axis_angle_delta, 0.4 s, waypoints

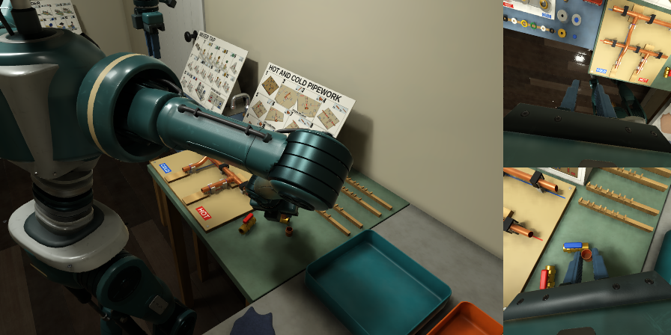R 315 -381 67, 58 0 -82, 19 -97 13, 19. L 444 151 363, 0 0 -100, -40 -92 0, 30. Base. Camera -301 -658 683, 70 43 -58, 53 -85 1

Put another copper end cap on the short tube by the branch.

right position: 3.6 2.2 1.4; rotation: -0.49 0.74 0.47 21.5; gripper: 0.0
left position: 0.0 0.0 0.0; rotation: -0.32 0.58 -0.75 0.1
